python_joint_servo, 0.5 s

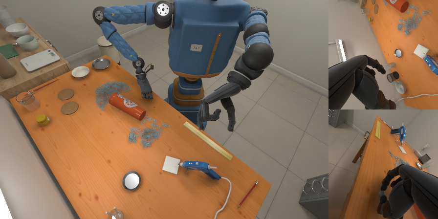R joints 58 92 -110 136 -11 -33 75, 295 -342 10, 6 -5 -100, 91 41 4, 2, tips 17 33 107, 25 59 108, 6 45 64, -14 42 56. L joints 103 -21 -35 17 53 -66 -92, 723 -97 381, 74 5 -67, 19 94 29, 46, tips 17 -4 123, 27 -88 125, 6 -44 74, -13 -40 66. Torso joints 334. Camera 958 -276 789, -59 5 -81, 1 100 5
right.servo_j([1.004, 1.610, -1.913, 2.377, -0.188, -0.570, 1.314])
right.gripper.move(0.002)
right.move_thumb(0.017, 0.033, 0.107)
right.move_index(0.025, 0.059, 0.108)
right.move_middle(0.006, 0.045, 0.064)
right.move_ring(-0.014, 0.042, 0.056)
left.servo_j([1.798, -0.358, -0.616, 0.293, 0.917, -1.152, -1.610])
left.gripper.move(0.046)
left.move_thumb(0.017, -0.004, 0.123)
left.move_index(0.027, -0.088, 0.125)
left.move_middle(0.006, -0.044, 0.074)
left.move_ring(-0.013, -0.040, 0.066)
torso.move(0.334)

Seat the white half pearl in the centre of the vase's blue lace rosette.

right.servo_j([0.958, 1.602, -1.971, 2.394, -0.509, -0.713, 1.469])
right.gripper.move(0.000)
right.move_thumb(0.018, 0.040, 0.104)
right.move_index(0.025, 0.053, 0.105)
right.move_ring(-0.013, 0.042, 0.056)
left.move_thumb(0.017, -0.003, 0.123)
left.move_index(0.028, -0.088, 0.125)
